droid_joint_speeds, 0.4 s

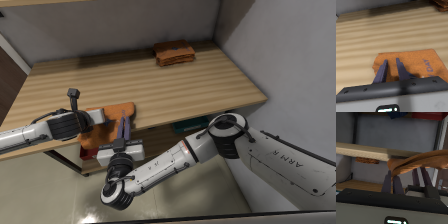R joints 60 -12 -115 88 -14 -101 -70, 464 141 848, 97 11 -21, -11 99 0, 7. L joints 57 58 -85 118 17 -69 -93, 537 282 806, 70 14 -70, 20 -98 0, 30. Torso joints 332. Base. Head -3 52. Camera 145 -4 1295, 62 -3 -78, -5 -100 0

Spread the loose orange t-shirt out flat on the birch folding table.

[0.00, 0.00, 0.00, -0.01, 0.01, 0.02, 0.00, 0.96, 0.00, -0.01, 0.00, -0.02, 0.01, 0.01, -0.01, 0.77, 0.000, 0.044, 0.000, 0.001, 0.00, 0.00]
